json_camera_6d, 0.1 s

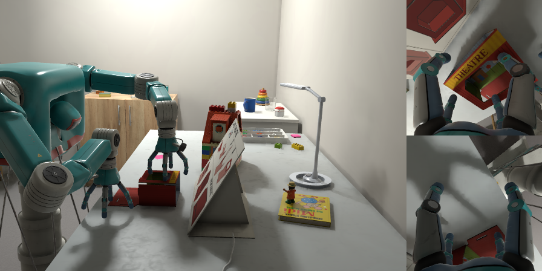R -302 222 1226, -2 98 19, -11 -19 98, 126, tips 0 -73 123, 73 0 123, 0 70 124, -73 0 123. L -122 124 1345, 1 97 25, -7 25 -97, 108, tips 0 61 124, 60 0 123, 0 -60 123, -61 0 123. Base. Camera 538, 2 -97 -23
{"right": {"position": [-0.302, 0.222, 1.226], "rotation": [-0.994, -0.001, -0.108, -0.106, -0.187, 0.977], "gripper": 0.126, "thumb": [0.000, -0.073, 0.123], "index": [0.073, 0.000, 0.123], "middle": [0.000, 0.070, 0.124], "ring": [-0.073, 0.000, 0.123]}, "left": {"position": [-0.122, 0.124, 1.345], "rotation": [0.997, 0.011, -0.071, -0.071, 0.252, -0.965], "gripper": 0.108, "thumb": [0.000, 0.061, 0.124], "index": [0.060, 0.000, 0.123], "middle": [0.000, -0.060, 0.123], "ring": [-0.061, 0.000, 0.123]}, "base": [0.000, 0.000, 0.000]}

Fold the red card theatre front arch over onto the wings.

{"right": {"position": [-0.302, 0.220, 1.224], "rotation": [-0.994, 0.004, -0.107, -0.106, -0.194, 0.975], "gripper": 0.122, "thumb": [0.000, -0.067, 0.123], "index": [0.068, 0.000, 0.123], "middle": [0.000, 0.067, 0.123], "ring": [-0.068, 0.000, 0.123]}, "left": {"position": [-0.122, 0.125, 1.346], "rotation": [0.997, 0.011, -0.071, -0.071, 0.253, -0.965], "gripper": 0.108, "thumb": [0.000, 0.061, 0.123], "index": [0.060, 0.000, 0.123], "middle": [0.000, -0.061, 0.123], "ring": [-0.060, 0.000, 0.123]}, "base": [0.000, 0.000, 0.000]}
